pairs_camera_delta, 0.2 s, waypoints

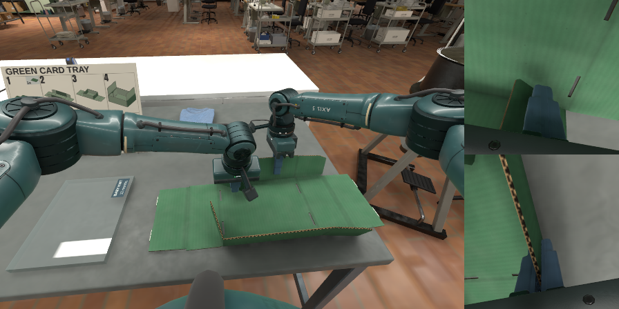R 135 45 632, 2 86 52, -11 -51 85, 2. L 7 92 584, -2 57 82, -99 7 -8, 0. Base. Head -6 41. Camera 490, 0 -75 -66

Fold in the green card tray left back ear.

R: position x=+1 y=+2 z=+1 rotation rx=+0.2 ry=+0.2 rz=+0.2 grip=-2 | L: position x=-19 y=+8 z=-9 rotation rx=-2.6 ry=+0.2 rz=-0.2 grip=+1 | base forward=+0 left=+0 turn_left=+0.0
